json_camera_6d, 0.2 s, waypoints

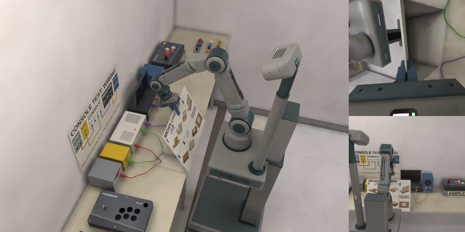R 16 -17 1776, 47 71 53, -84 16 52, 3. Base. Camera 1505, 1 -69 -72
{"arm": {"position": [0.016, -0.017, 1.776], "rotation": [-0.289, 0.685, -0.669, -0.837, 0.159, 0.524], "gripper": 0.003}, "base": [0.000, 0.000, 0.000]}

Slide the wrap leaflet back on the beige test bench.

{"arm": {"position": [0.015, -0.018, 1.776], "rotation": [-0.289, 0.686, -0.667, -0.837, 0.158, 0.525], "gripper": 0.000}, "base": [0.000, 0.000, 0.000]}
